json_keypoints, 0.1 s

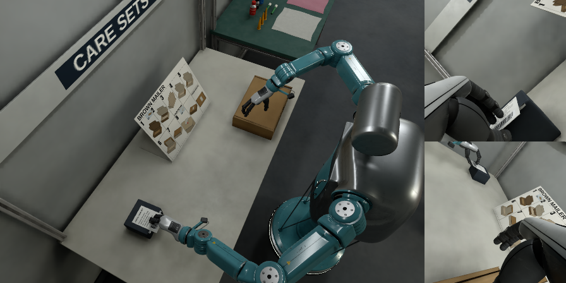R 517 -166 170, 3 5 -100, 71 71 6, 90, tips 15 -5 124, 21 100 126, 4 99 126. L 680 466 83, 64 4 -77, -77 -4 -64, 20, tips 16 -29 124, 21 -64 125, 4 -65 125. Base. Camera 347 662 1228, 23 -47 -85, -90 -44 0
{"right": {"points": [513.2, -171.6, 290.0, 478.7, -204.6, 167.0, 556.1, -127.0, 173.5], "thumb": [15.4, -5.5, 124.5], "index": [21.3, 99.6, 125.6], "middle": [3.9, 99.0, 125.6]}, "left": {"points": [602.8, 461.3, 174.8, 664.2, 465.1, 69.8, 695.0, 466.7, 95.5], "thumb": [15.5, -29.4, 124.5], "index": [20.7, -64.1, 125.4], "middle": [3.9, -64.9, 125.3]}, "base": [0.0, 0.0, 0.000]}

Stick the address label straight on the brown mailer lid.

{"right": {"points": [513.2, -171.7, 290.0, 478.6, -204.7, 167.0, 556.2, -127.0, 173.5], "thumb": [15.4, -5.3, 124.5], "index": [21.3, 99.1, 125.7], "middle": [3.9, 99.2, 125.6]}, "left": {"points": [601.5, 461.9, 175.8, 666.0, 465.9, 73.4, 690.5, 467.1, 93.9], "thumb": [15.5, -32.9, 124.5], "index": [20.7, -59.1, 125.4], "middle": [3.9, -59.9, 125.3]}, "base": [0.0, 0.1, 0.000]}
